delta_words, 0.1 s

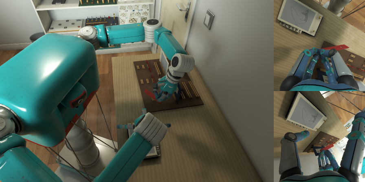R 26 586 351, -5 83 55, -2 -55 83, 58, tips 0 -43 122, 96 0 108, 0 29 112, -96 0 108. L 102 617 517, -34 94 -5, -92 -33 19, 0, tips 0 6 122, 6 0 123, 0 -7 122, -6 0 122. Base. Camera 1549, 0 74 67, 100 0 0

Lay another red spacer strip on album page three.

R down 3 away 4 tipaway 1 ccw 3 tipright 1 close 12t500511491i500500500m500496499r500500500 L left 10 up 2 near 32 tipnear 8 ccw 13 tipleft 6t500479483i469500472m500531472r531500473 B500500500
